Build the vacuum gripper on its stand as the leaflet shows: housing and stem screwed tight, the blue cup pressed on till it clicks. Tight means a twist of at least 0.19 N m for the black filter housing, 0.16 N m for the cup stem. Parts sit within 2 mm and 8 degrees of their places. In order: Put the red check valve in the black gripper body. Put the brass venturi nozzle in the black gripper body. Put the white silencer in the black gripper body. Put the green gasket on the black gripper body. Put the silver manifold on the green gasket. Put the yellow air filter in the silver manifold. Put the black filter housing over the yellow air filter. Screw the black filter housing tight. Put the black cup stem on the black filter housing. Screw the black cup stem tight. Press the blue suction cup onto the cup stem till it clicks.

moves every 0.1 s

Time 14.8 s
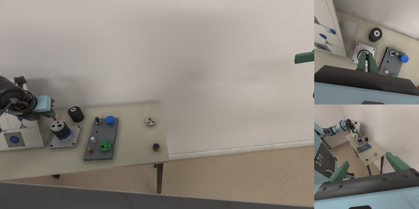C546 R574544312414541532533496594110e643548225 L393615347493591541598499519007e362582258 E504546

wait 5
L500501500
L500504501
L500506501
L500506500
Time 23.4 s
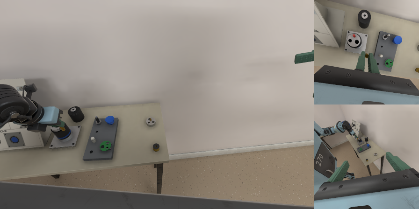C546 R573544312414541532533496594110e643548225 L405613336498592539600499506011e360580255 E504546

L461492519500497500500e495490497
L469499514501498500500e498496497
L480507509501498501500e499500497
L490511504
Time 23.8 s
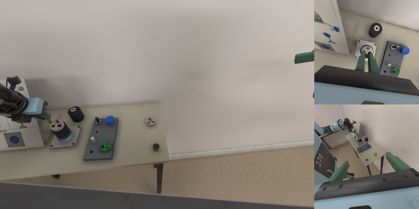C546 R573544312414541532533496594110e643548225 L392613342497592539600499510011e358577254 E504546

L497511502
L500507500500500500500
L500504499
L500501500
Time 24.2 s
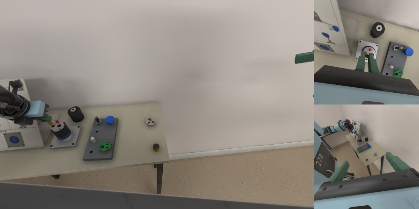C546 R573544312414541532533496594110e643548225 L391616343496592539599500510011e358578253 E504546

hold
hold
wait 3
L500501500
L500504500
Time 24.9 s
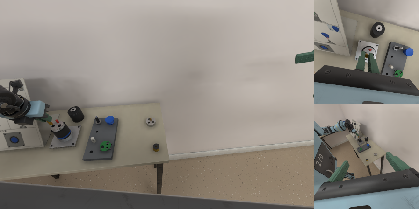C546 R573544312414541532533496594110e643548225 L391616343496592539599500510011e359578253 E504546

L500506500
L500506500
L499505500
L499506500
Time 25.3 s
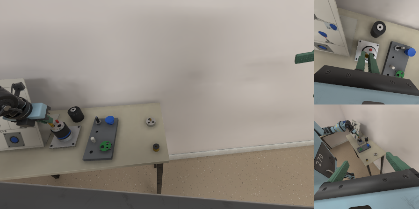C546 R573544312414541532533496594110e643548225 L391619343496592539599499510011e359579253 E504546

L500506500
L500506500
L500506500
L500505500
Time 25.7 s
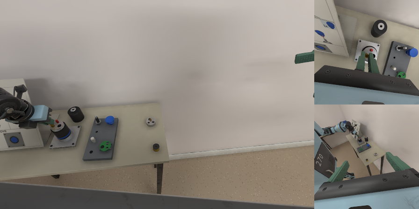C546 R573544312414541532533496594110e643548225 L391621343496592539599499510011e359580252 E504546

L500505499
L500506499
L500506500
L500506500499500500500
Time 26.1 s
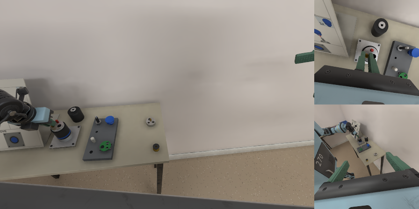C546 R573544312414541532533496594110e643548225 L391624343496592539599499510011e359581252 E504546

L500505500
L500504499
L500503499
hold
hold
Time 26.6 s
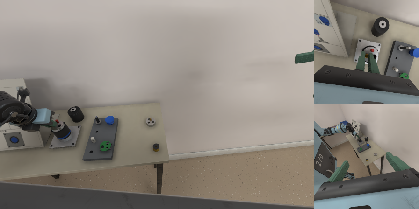C546 R573544312414541532533496594110e643548225 L391625343497592539599499510011e360581252 E504546

L500501499500500500522
hold
L500501500
hold
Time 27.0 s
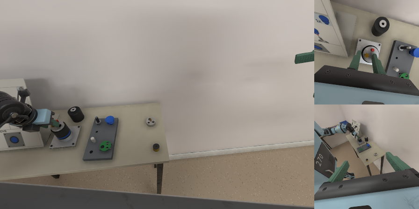C546 R573544312414541532533496594110e643548225 L391626343497592539599499510033e360581252 E504546

L500498500
L500494500
L501488500
L504483500
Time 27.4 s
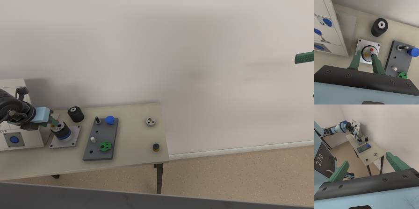C546 R573544312414541532533496594110e643548225 L391622343497592539599499510033e359581252 E504546

L513482498
L528489495500499500500
L541499492
L549510491
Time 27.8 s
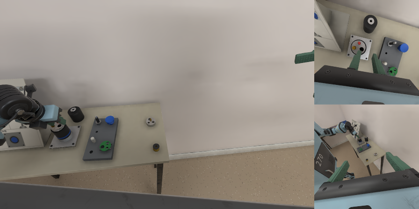C546 R574544312414541532533496594110e643548225 L404619340496592539599500511033e362583256 E504546

L551517490500499500500
L549522490
L544524491501499500500
L535523493
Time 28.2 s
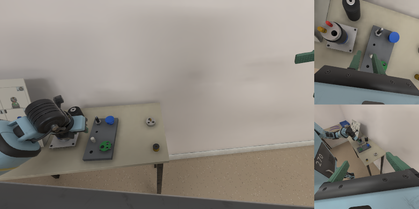C546 R573544312414541532533496594110e643548225 L424629336495592540599500513033e371596261 E504546

L525521495
L514516497
L506511498
L502505499
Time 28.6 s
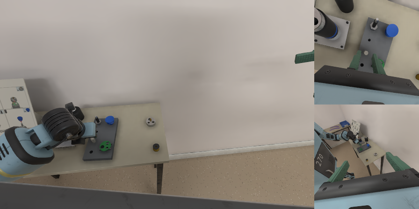C546 R573544312414541532533496594110e643548225 L429634334495592540599500513033e376601262 E504546

hold
hold
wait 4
L499504500
L499509500500500501500
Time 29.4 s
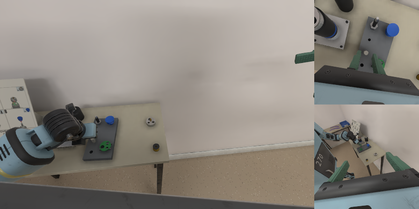C546 R573544312414541532533496594110e643548225 L429636334495592540599500513033e376602261 E504546

L499513501
L500513501
L499512500
L500509500
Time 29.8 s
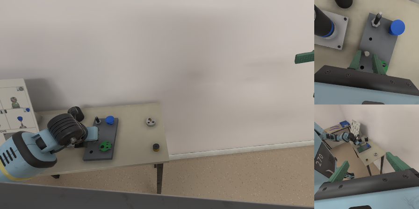C546 R573544312414541532533496594110e643548225 L429641335495592540599500513033e377603260 E504546

L500505500
hold
hold
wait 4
L500500500500500500467
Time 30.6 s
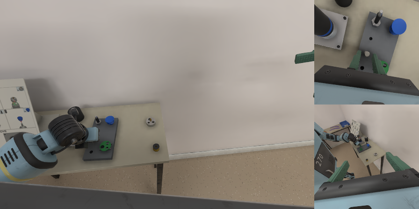C546 R573544312414541532533496594110e643548225 L429642335495592540599500513032e377603260 E504546

hold
hold
hold
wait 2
L500497500
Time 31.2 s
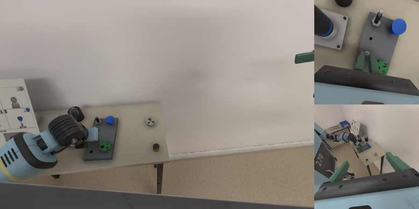C546 R573544312414541532533496594110e643548225 L429642335495592540599500513013e377603260 E504546

L500493500
L500488500501499500500
L500483500500498500500
L497478501500495500500
